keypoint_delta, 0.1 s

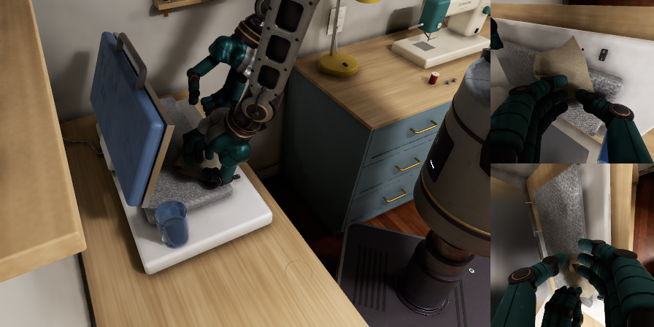R -141 655 975, -59 78 -18, 75 62 23, 25, tips 0 -28 232, 37 25 234, 0 25 234, -37 25 234. L -122 722 751, -45 84 30, 46 51 -73, 18, tips 0 23 231, 37 -23 235, 0 -23 234, -37 -23 234. Camera 1625, 0 69 72, 100 1 0

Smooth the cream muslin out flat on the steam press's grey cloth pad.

R499500500497498498504504500t500500500i500499501m500500500r500500500 L476502487510503509510498517t500504501i500500500m500500500r500500500
